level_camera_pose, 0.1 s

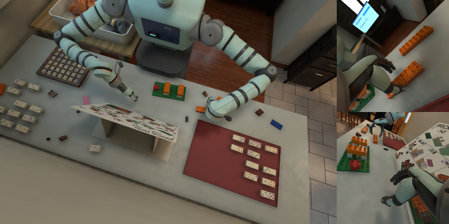R -141 799 436, 23 95 21, 66 1 -75, 46, tips 12 10 104, 18 68 105, 4 69 105. L 275 812 371, 0 100 0, -19 0 -98, 46, tips 13 -10 105, 18 -68 105, 4 -68 105. Base. Camera 1597, 6 92 39, 100 -6 0
R465700359523595521566501425046t500500500i500500500m500500500 L569703343500600500481500402046t500500500i500500500m500500500 B500500500

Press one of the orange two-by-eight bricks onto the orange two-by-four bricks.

L569704343500600500481500402047
